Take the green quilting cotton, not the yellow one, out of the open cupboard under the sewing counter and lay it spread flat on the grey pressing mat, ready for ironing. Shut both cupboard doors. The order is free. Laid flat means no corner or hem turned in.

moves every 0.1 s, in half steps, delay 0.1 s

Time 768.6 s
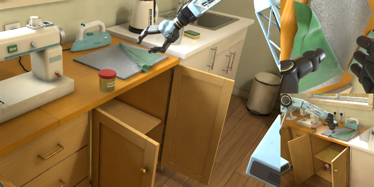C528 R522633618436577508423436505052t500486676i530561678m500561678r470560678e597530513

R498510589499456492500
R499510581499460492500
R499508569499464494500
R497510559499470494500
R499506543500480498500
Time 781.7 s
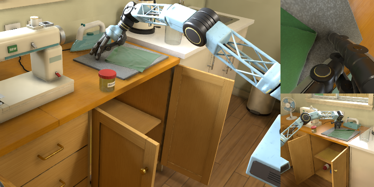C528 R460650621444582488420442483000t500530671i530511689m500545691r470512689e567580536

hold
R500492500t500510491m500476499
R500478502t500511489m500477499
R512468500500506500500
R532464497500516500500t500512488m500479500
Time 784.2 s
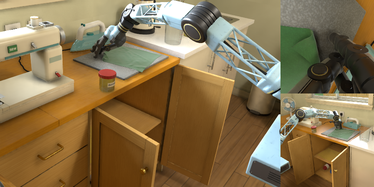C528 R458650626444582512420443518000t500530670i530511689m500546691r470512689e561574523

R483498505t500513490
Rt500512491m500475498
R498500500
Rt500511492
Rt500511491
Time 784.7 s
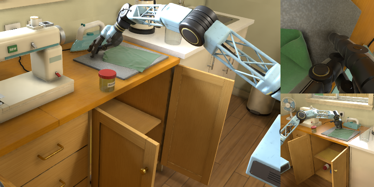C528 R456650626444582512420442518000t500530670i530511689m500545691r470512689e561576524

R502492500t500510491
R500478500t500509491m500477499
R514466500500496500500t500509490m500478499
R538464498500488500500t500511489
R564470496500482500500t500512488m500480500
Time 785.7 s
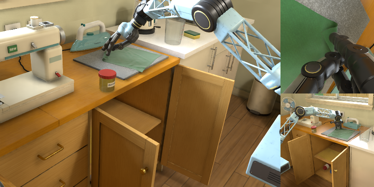C528 R476647625442581501419442500000t500526669i530511689m500541691r470512689e571562526

R488524500t500511490m500485498
R471512499t500512490m500485498
R464504500t500514490m500481498
R462500500t500518487m500481499
R460500501t500514491m500477498
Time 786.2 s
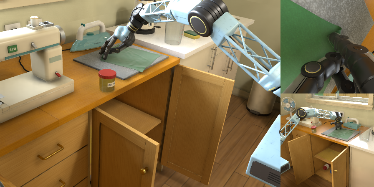C528 R469650625443582500418443500000t500528669i530511689m500541690r470512689e568569528

R460500501t500517488m500479499
R462500500t500514491m500475499
R461500498t500516489m500476499
R461500498t500519485
R462500500t500515489m500475499
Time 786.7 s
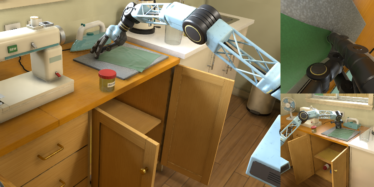C528 R458650625443582500418443500000t500530670i530511689m500545691r470512689e564578531

R466498502t500514490m500474499
R474500500m500473499
R484500501t500513491
Rm500473499
Rt500512491m500474498
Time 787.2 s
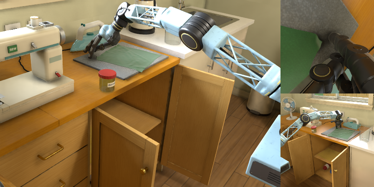C528 R452650625443582500418443500000t500531670i530511689m500547691r470512689e563584534

Rt500511492m500474498
Rt500509493m500475498
R500494500m500475497
R502480500500502500500t500508493
R510470498500510500500t500509492m500475498
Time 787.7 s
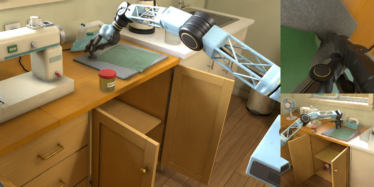C528 R452649625443582501418443501000t500531670i530511689m500545690r470512689e563583533

R519466495500520500500t500508492m500477499
R529472491500526500500t500508492m500475498
R535486490500530500500t500509490m500478499
R539498490500532500500t500509490m500477499
R539502490500532498500t500511488m500480500
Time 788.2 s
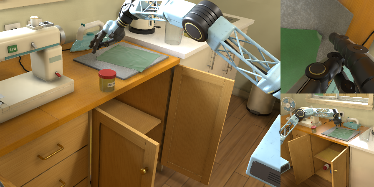C528 R460644623444581514421442521000t500529669i530511689m500542690r470512689e563568519

R533508491500528498500t500509490m500480500
R523520492500520498500t500510489m500482500e497480466
R512528496502512498500m500484500
R506528499502506500500m500484499
R500526498t500515487m500485499
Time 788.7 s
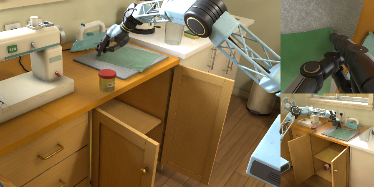C528 R466649622447581524426442533000t500525669i530511689m500541692r470512689e562563511

R500518500
R496510501500502498500t500516487m500485498
R492504503500504498500t500516488m500483498
R487504506500506500500t500517489m500482499
R481502509500508500500t500515491m500480499
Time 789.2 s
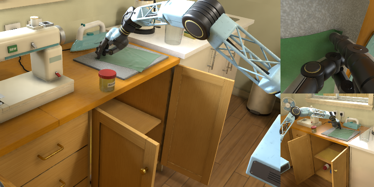C528 R464651623448582525426442536000t500528669i530511689m500541691r470512689e560566511

R480502511500510500500t500517489m500477499
R478504512500510500500t500517488m500477499
R481502509500510500500t500516488i500501501
R485502507t500517486m500475499
R490498504502504500500t500515488i500501501m500474499
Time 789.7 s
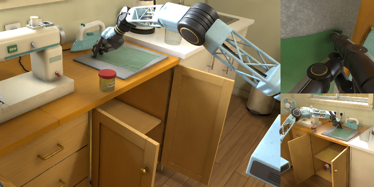C528 R459651625450582528429443541000t500530669i530512689m500546691r470512689e557572511

R496486503t500517488m500473499
R502472500
R510458498t500516488i500503500
R522452496500496500500m500472499
R536452494500492500500t500514490
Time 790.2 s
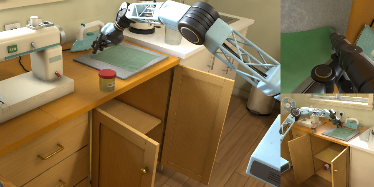C528 R461643625450582529429442541000t500532670i530510689m500548691r470512689e558568509

R548452494498490500500t500513490i500502500m500472499
R552454494498490500500t500512491i500504501m500473498
R548460496500490500500m500473498
R538470496500492498500t500511491
R524482498500494498500t500510492i500505501m500474497
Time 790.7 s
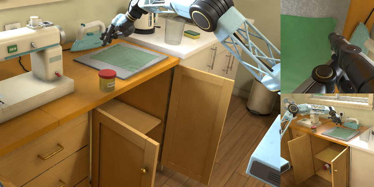C528 R473632623447581525426442535000t500532669i530512690m500547691r470512689e566555507

Ri500504500
Rt500511491m500474497
R500500500t500509491m500473497
Ri500502500m500476499
R494504503500498500500t500508490m500478499
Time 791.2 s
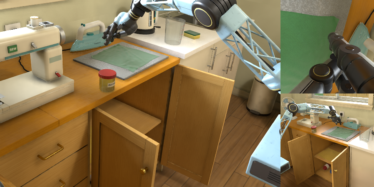C528 R474631623448582524425442534000t500532669i530508689m500544690r470512689e567554507

R483514509504490499500t500510489e499512520
R472528515508482497500t500511488i500505501m500478499e497524531
R462536518510476496500t500512487m500482500e490540540
R457544521512472498500t500508490m500482500
R455544522514472498500i500506501m500481500
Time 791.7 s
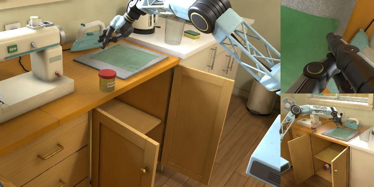C528 R466639627446582520420443516000t500528668i530507688m500543691r470512689e565563517

R460538517512476498500m500484500
R465532512508484499500t500513489m500484499
R470526505504490501500m500486499
R476520500t500512490i500506501
R480514499t500513489m500485499
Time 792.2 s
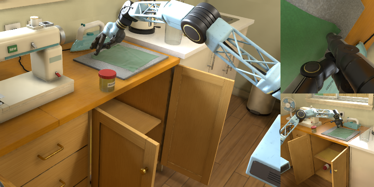C528 R457647630444581518418443501000t500527669i530506688m500541691r470512689e562574524

R482510499t500516486m500484498
R484508499t500511491m500485498
R484506499t500515489m500484499
R486506498t500515490m500480498
R489508498t500514491i500508501m500481499
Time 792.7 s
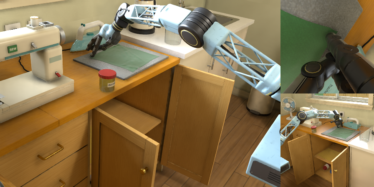C528 R453649629444581518418443501000t500529668i530504688m500542690r470512689e560578525

R494508499t500516489i500510502m500479499
R494508499t500516488i500511502m500478499
Rt500513491i500512502m500475499
Ri500513501m500476499
R496502499t500516489i500514501m500474499
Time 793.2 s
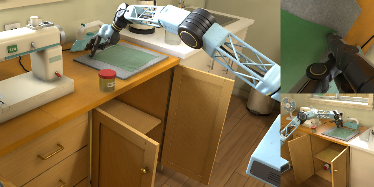C528 R452649629444581517418443501000t500530669i530509689m500545691r470512689e560579526

R496492499t500518487i500514500m500476499
R500478498t500517487i500507499m500475499
R502464500t500515488i500496500m500473499
R510456500i500488499
R525454502t500515489i500488499m500471499
